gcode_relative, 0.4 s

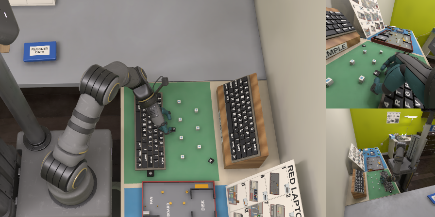R 379 229 18, 58 0 -81, 0 -100 0, 15, tips 14 20 91, 14 59 92, 6 37 62. Base. Camera 274 -389 1443, 5 43 -90, 100 -4 4

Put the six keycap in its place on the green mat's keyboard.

G91 G1 X-15.9 Y-2.2 Z3.3 A0.2 B-0.6 C0.1 S15.0
